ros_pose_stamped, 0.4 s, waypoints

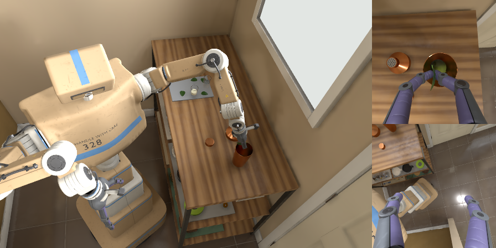R 386 -128 1271, 11 28 -95, 70 -71 -13, 126, tips 0 -74 146, 0 74 147. L 425 524 1039, 17 31 -94, 87 -49 0, 0, tips 0 5 145, 0 -7 145. Base. Camera 748 -217 2182, -41 42 -81, 65 76 7
right_pose: {position: {x: 0.3862, y: -0.1278, z: 1.2708}, orientation: {x: -0.917, y: -0.367, z: -0.105, w: 0.111}}
right_gripper: {position: 0.1261}
right_thumb: {thumb_x: 0.0000, thumb_y: -0.0744, thumb_z: 0.1461}
right_index: {index_x: 0.0000, index_y: 0.0736, index_z: 0.1467}
left_pose: {position: {x: 0.4252, y: 0.5245, z: 1.0391}, orientation: {x: -0.848, y: -0.498, z: -0.154, w: 0.093}}
left_gripper: {position: 0.0000}
left_thumb: {thumb_x: 0.0000, thumb_y: 0.0046, thumb_z: 0.1451}
left_index: {index_x: 0.0000, index_y: -0.0074, index_z: 0.1455}
base: {forward: 0.0000, left: 0.0000, turn_left: 0.000}

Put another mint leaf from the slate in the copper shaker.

right_pose: {position: {x: 0.3857, y: -0.1273, z: 1.2712}, orientation: {x: -0.917, y: -0.368, z: -0.106, w: 0.111}}
left_pose: {position: {x: 0.4400, y: 0.5232, z: 1.0316}, orientation: {x: -0.858, y: -0.481, z: -0.158, w: 0.086}}
left_thumb: {thumb_x: 0.0000, thumb_y: -0.0025, thumb_z: 0.1421}
left_index: {index_x: 0.0000, index_y: 0.0036, index_z: 0.1405}
base: {forward: 0.0001, left: 0.0000, turn_left: 0.000}
